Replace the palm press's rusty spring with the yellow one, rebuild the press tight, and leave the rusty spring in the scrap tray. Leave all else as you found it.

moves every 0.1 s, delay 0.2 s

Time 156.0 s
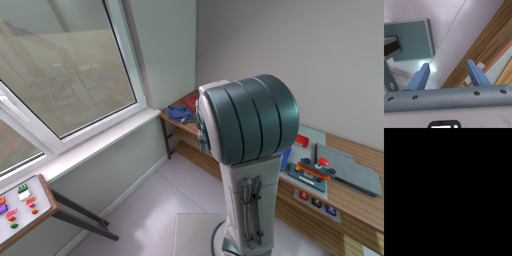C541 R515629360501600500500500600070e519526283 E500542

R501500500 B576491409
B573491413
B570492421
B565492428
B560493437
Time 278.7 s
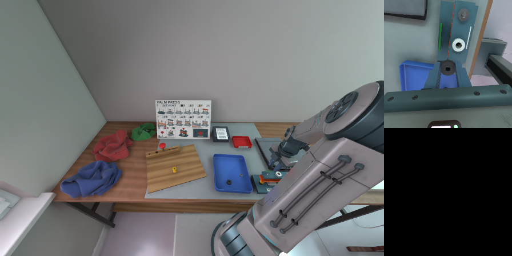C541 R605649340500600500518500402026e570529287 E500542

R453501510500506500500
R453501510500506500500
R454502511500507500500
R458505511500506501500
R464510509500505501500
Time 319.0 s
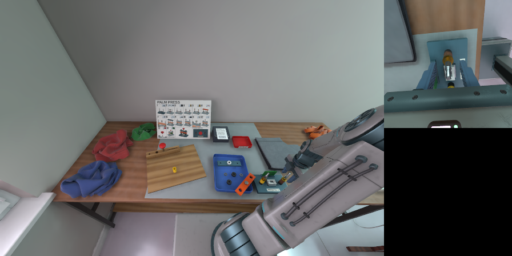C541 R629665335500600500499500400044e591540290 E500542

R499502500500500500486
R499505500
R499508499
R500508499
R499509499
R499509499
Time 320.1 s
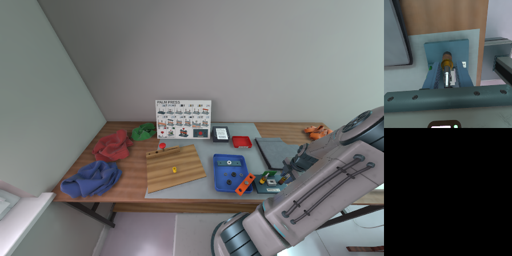C541 R629671335500600500499500400030e594543292 E500542

R500500500500500500470
hold
hold
hold
hold
hold
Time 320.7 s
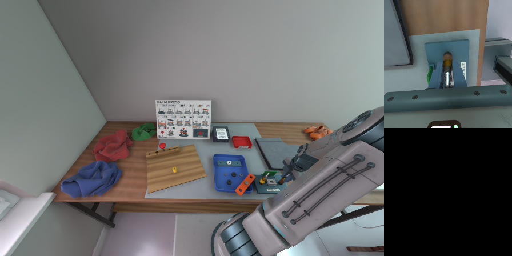C541 R629670335500600500499500400016e594543292 E500542

R499498499
R499494499
R500489499
R500486499
R500484499
R499483499
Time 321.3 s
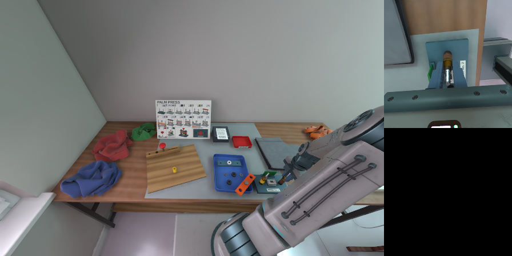C541 R629667335500600500499500400016e593542291 E500542

R499484499
R499485499
R499485499
R499484499
R500485500
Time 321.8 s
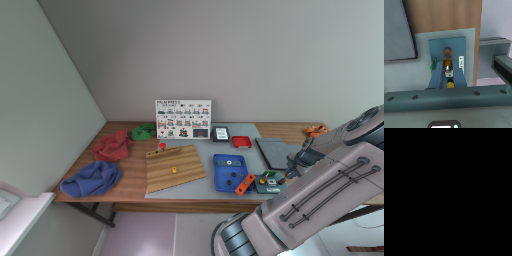C541 R629660335500600500499500400016e589538288 E500542

R500486500
R500489500
R500492500
R500496500
hold
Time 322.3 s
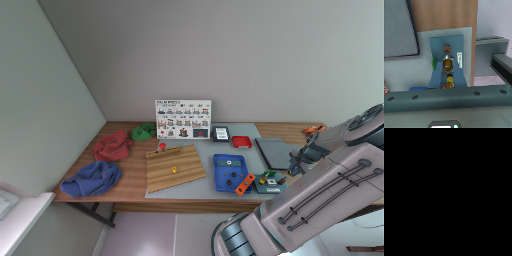C541 R629653335500600500499500400016e585535286 E500542

hold
hold
R498497508
R494494517
R485495526
R478499531
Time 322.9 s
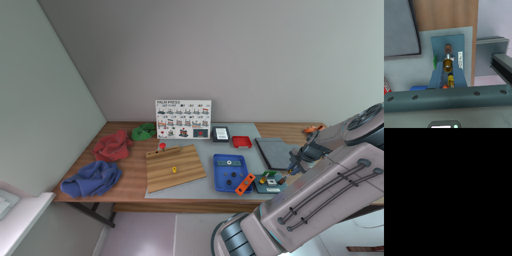C541 R628651337500600500499500400016e585535286 E500542

R473503533
R473504533
R473503533
R473504532
R476508528
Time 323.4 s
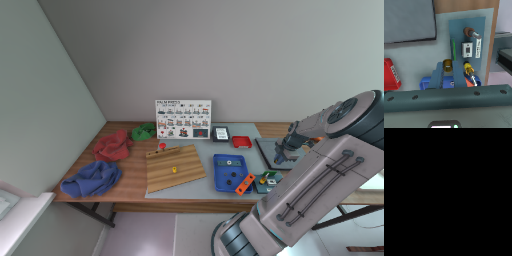C541 R617652352500600500499500400016e582536293 E500542

R480515524
R487523517
R492531511
R496537504
R499540500
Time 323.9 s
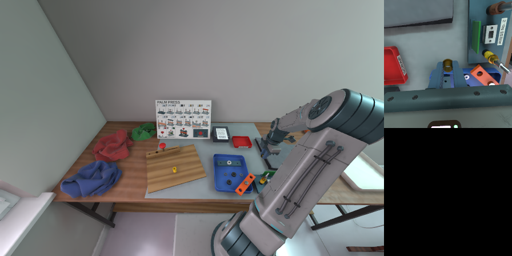C541 R607659364500600500499500400016e581540303 E500542

R500542499
R501541500
R500533500
R500522499
R500510499501500500500
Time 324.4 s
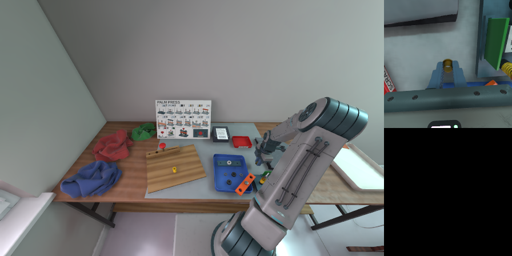C541 R606680365500600500499500400016e587550313 E500542

hold
hold
hold
R499501500
R499502500
R500503501
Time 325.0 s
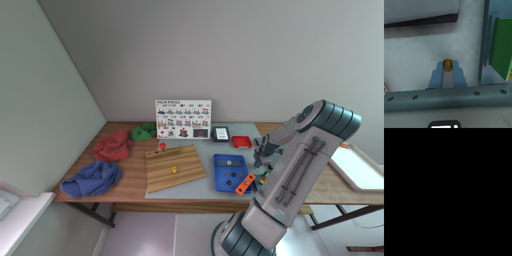C541 R606684364500600501499501400016e589553316 E500542

R500503501
R500504501
R500504500
R500503500
hold
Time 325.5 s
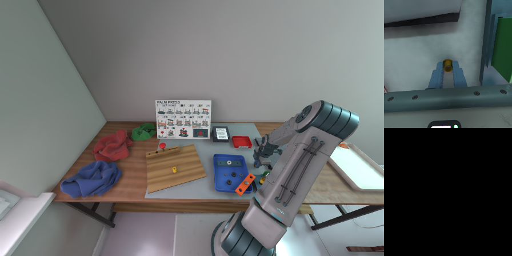C541 R606685365500600501499501400016e589554317 E500542

hold
hold
R500500500500500500518
hold
hold
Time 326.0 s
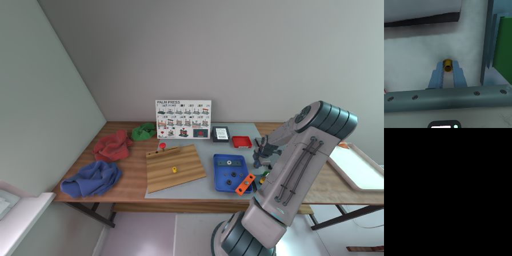C541 R606686365500600501499501400017e590555317 E500542

hold
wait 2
R500488500
R500475500e490484491
R500461500
R500455499
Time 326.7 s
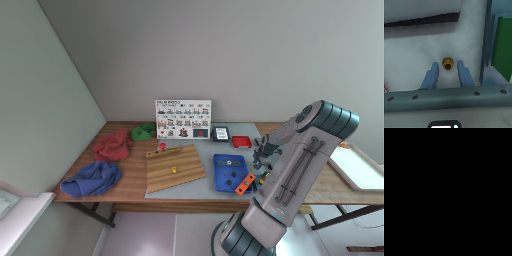C541 R606683365500600501499501400034e589554316 E500542

R501452498
R501452498
R502456497
R506462493
R515476482
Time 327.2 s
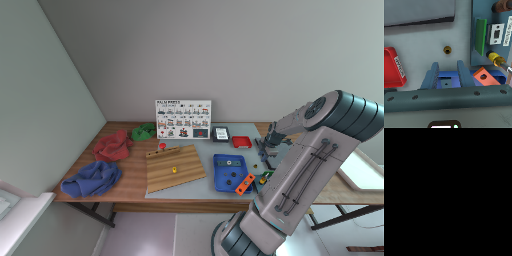C541 R606661364500600501499501400034e582542306 E500542

R523489472
R528498465
R529500463
R528500462
R527500462
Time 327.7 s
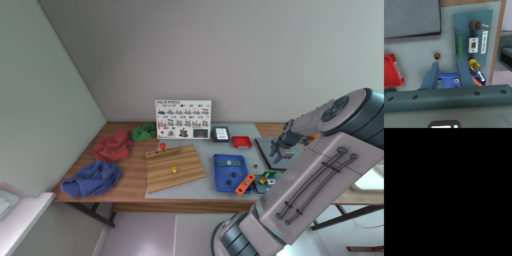C541 R616652352500600501499501400034e581536296 E500542

R524506465
R520514471
R512528482
R504538492
R500536498
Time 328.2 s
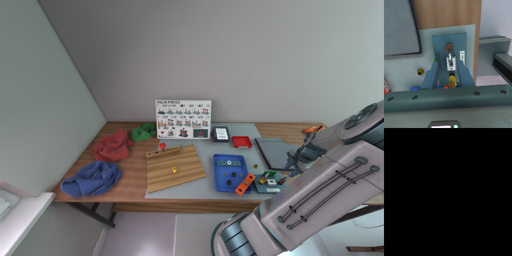C541 R628656335499600501499501400034e585536288 E500542

R499525500
R499511500
hold
hold
R501502500500500500503
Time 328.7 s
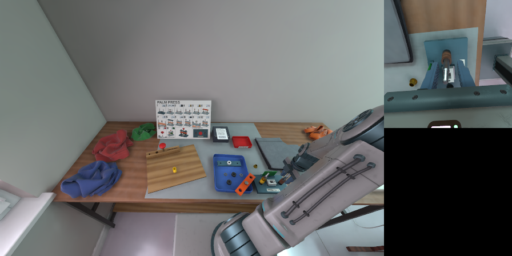C541 R628669334499600501499501400034e592542292 E500542

R502505501
R502508501500500500495
R502509501
R501510501
R501510502
R501509501
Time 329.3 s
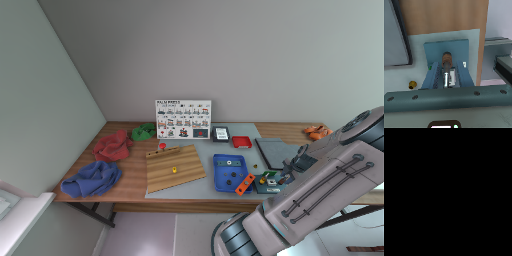C541 R629671335499600501499501400032e594543293 E500542

R501506501
hold
hold
hold
R500500500500500500468
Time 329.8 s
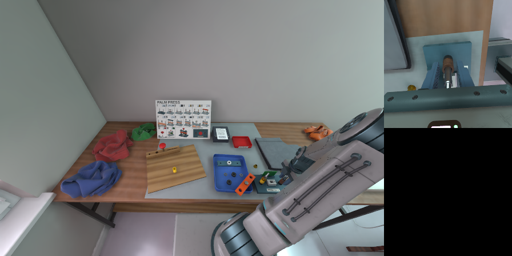C541 R630675335499600501499501400032e596546295 E500542

hold
hold
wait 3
R500495500
R500490500
R500485500
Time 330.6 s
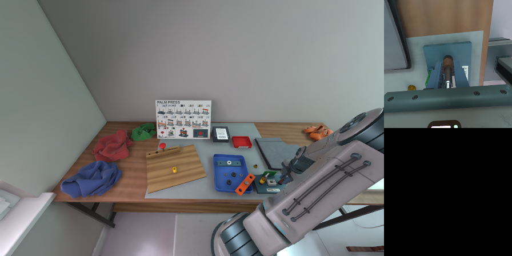C541 R630675335499600501499501400020e596546295 E500542

R500483500
R500482500
R501481500
R500481500
R500481500
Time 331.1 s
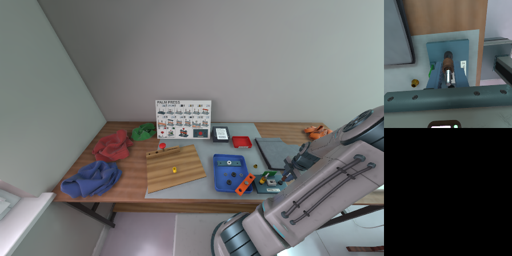C541 R630667335500600501499501400020e593542292 E500542

R499481500
R500482500
R500482500
R500482500
R500482500
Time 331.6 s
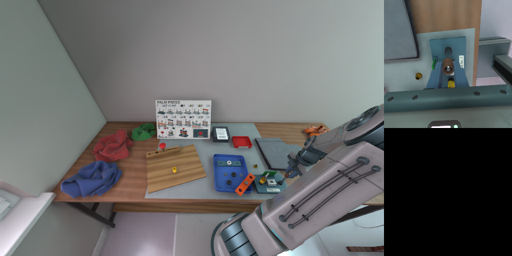C541 R630658335500600501499501400020e588538288 E500542

R500483500
R500486501
R500490500
hold
hold
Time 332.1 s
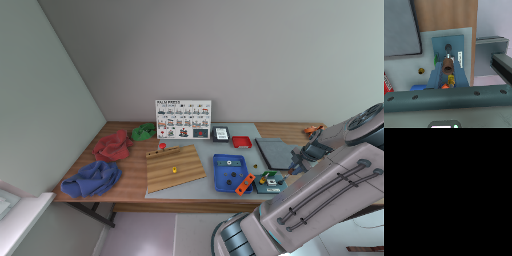C541 R630649335500600501499501400020e584535285 E500542

R500500500
hold
R499499502
R498497512
R496496525
R490500538
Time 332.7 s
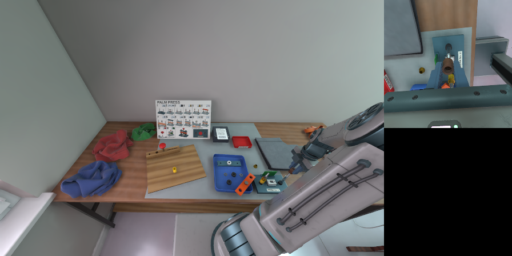C541 R630648336499600501499501400020e583534285 E500542

R483504546
R479506549
R479506549
R481506549
R481506549
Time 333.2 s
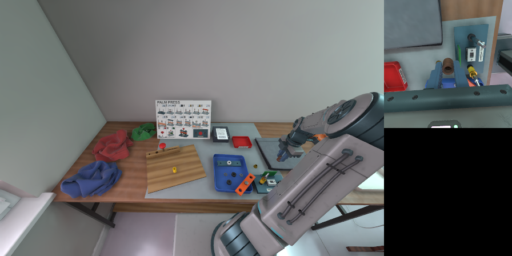C541 R622649356499600500499500400020e584538295 E500542

R480507548
R479507547
R479507547
R481507548
R481507548
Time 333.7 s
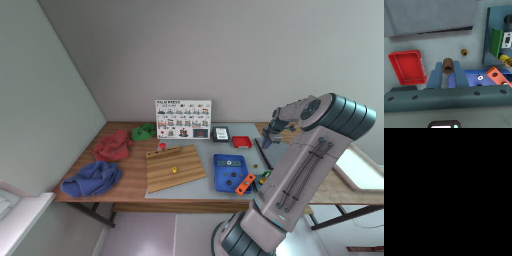C541 R612653381499600500499500400020e584546310 E500542

R482507548
R482507549
R483510547
R486517539
R489526529
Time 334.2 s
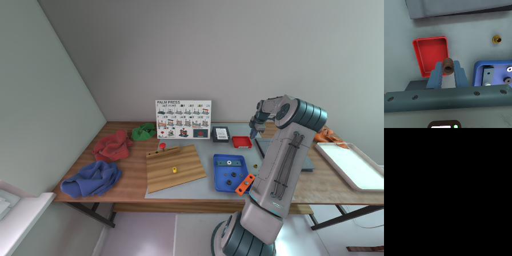C541 R603656405499600500499500400020e582558327 E500542

R494538517
R497545509
R499539503
R499527500
R500513499
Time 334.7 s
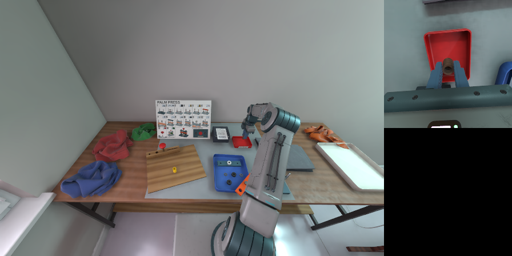C541 R598673416499600500499500400020e580574339 E500542

hold
R500500500
hold
R500500500
R500502500
R500503500
R500505500
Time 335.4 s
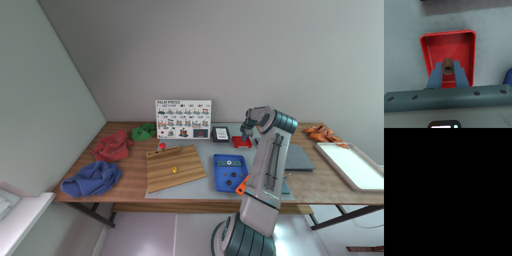C541 R598678416500600501499501400020e581578341 E500542

R500506500
R499507500
R499506500
R500505500
hold
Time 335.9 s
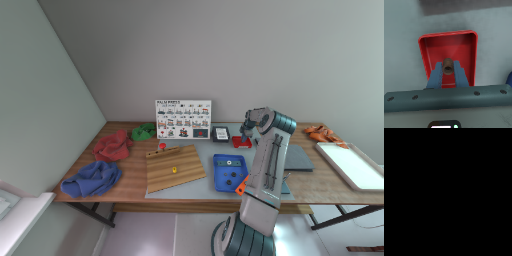C541 R598681416499600500499500400020e581579341 E500542

R500501500
hold
hold
R500500500500500500516
hold
hold
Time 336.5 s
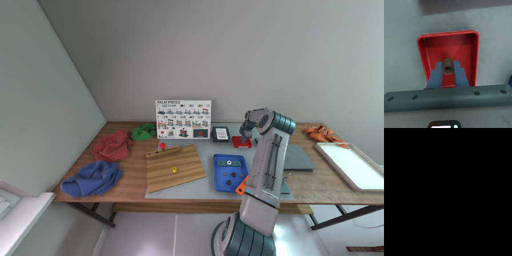C541 R598683416500600501499501400020e581580342 E500542

hold
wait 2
R500487500
R500472500
R499457499
R495454497
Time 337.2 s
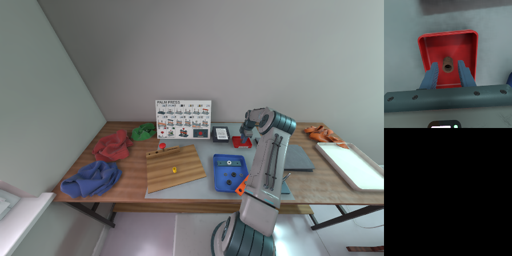C541 R598680416499600501499501400036e581579341 E500542

R485461492
R472473486
R459486481
R452495478
R448501476499500500500
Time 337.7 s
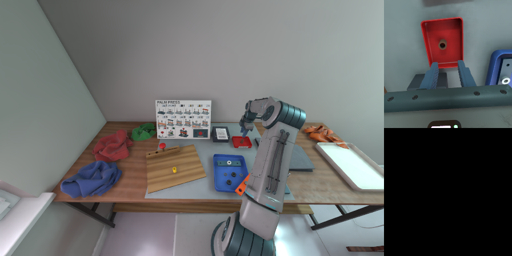C541 R590661412500600501499501400036e577565335 E500542

R448501476
R449501476
R450501475
R451501475
R450501476
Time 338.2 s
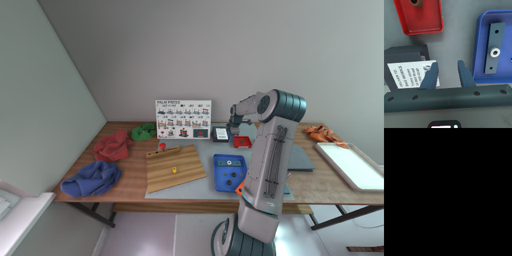C541 R565661400500600500499500400036e566552329 E500542

R450500476
R450500476
R450499476
R450499476
R449498476
